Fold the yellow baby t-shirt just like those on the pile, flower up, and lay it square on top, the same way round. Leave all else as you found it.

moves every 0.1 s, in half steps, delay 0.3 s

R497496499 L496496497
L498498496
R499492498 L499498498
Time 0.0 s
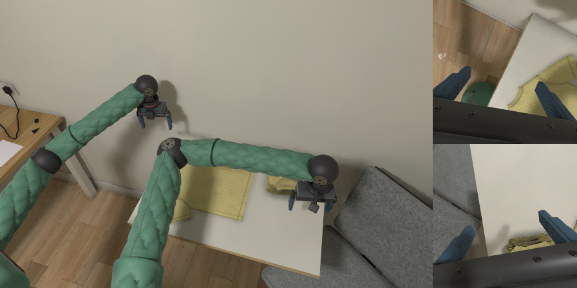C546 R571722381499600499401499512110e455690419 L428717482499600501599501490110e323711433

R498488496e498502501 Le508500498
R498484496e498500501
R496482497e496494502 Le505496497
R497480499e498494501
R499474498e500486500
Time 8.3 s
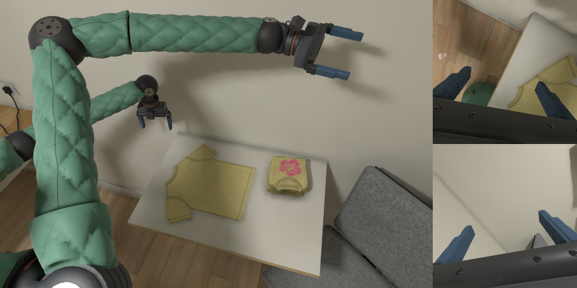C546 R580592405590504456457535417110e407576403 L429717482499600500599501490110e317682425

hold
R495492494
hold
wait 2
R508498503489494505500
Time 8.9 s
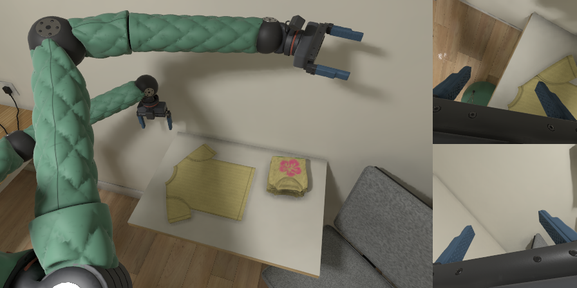C546 R580591405590504456457535417110e407575403 L429717483499600500599501490110e317681425

R517500507480488510500
R520502508477486512500e521492501
R518502509475486512500e522490500
R519502511474486511500e521494503
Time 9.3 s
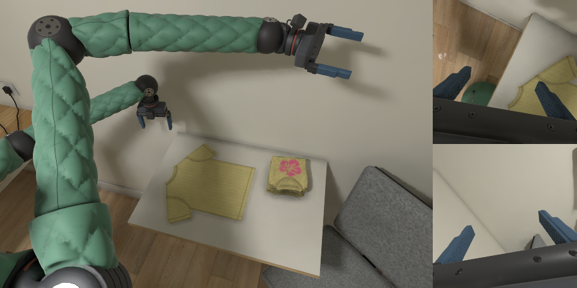C546 R582591406591505459460527412110e408574403 L429717483499600500599501490110e317681425

R519500511474486511500
R518500509474486511500
R518502509473484509500
R516502510475484508500
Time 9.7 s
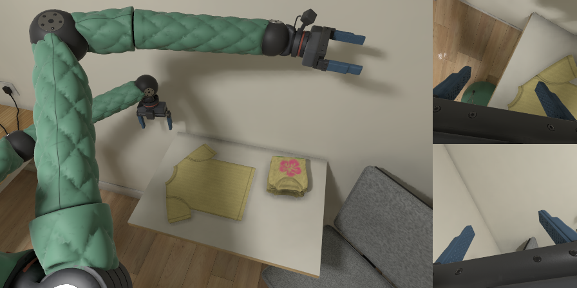C546 R587593409594506468467506406110e411571402 L429717482499600500599501490110e317681425

R516500510475486508500
R515500508472486507500
R515502508474486506500
R514502511474486506500
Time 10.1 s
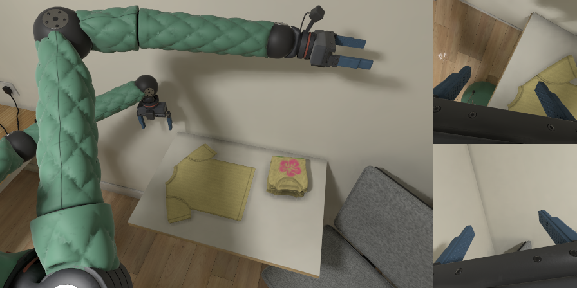C546 R591594412597507477478485404110e414570402 L429717483499600500599501490110e317681425

R512500512473484504500e519504506
R512500510473484504500e515510508
R511500508473486504500e517518512
R512502510473486504500
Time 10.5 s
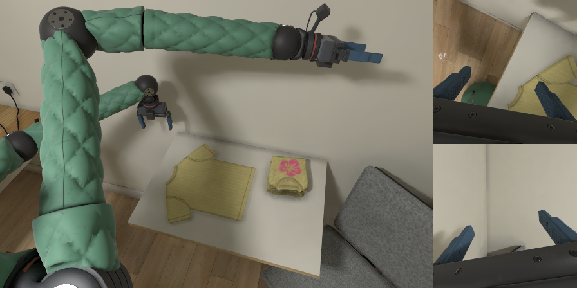C546 R595595415599507486490465407110e416571403 L429717483499600500599501490110e317681425

R510502511472484503500
R509500509472484503500
R509502509472484503500
R511498508473486500500
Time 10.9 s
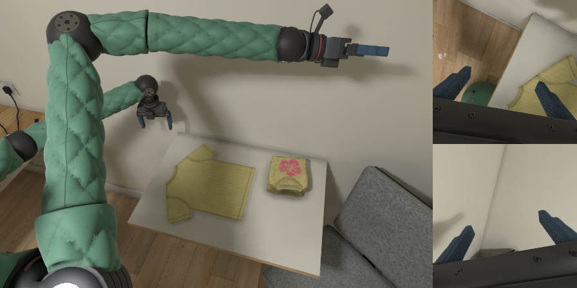C546 R598596417600509496501446416110e418576406 L429717482499600500599501490110e317681425

R509500509473486500500
R509500509472484498500
R508500507472484498500
R506504508474484497500
